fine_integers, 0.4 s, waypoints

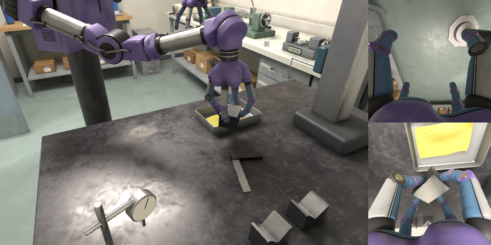R 802 -195 107, 9 -2 -100, 100 0 9, 53, tips 0 -35 179, 47 0 179, 0 38 179, -45 0 179. L 444 406 243, 0 0 -100, 0 -100 0, 195, tips 0 110 179, 110 0 179, 0 -110 179, -110 0 179. Camera 955 -931 528, -34 78 -53, 92 39 -2
80180,-19497,10673,21601,21665,744,5342,0,-3502,17852,4729,-26,17883,39,3800,17889,-4517,27,17895,44416,40578,24331,-31407,1,17,19540,0,10978,17881,10986,0,17877,-1,-10986,17877,-10986,-6,17877

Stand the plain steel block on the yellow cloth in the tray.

77023,-10293,11267,25933,15880,511,3849,0,-599,16226,189,-12,15607,8,-329,15444,94,9,15501,44383,40591,24337,-31418,1,2,19540,0,10979,17881,10987,0,17877,-1,-10987,17877,-10987,-6,17877
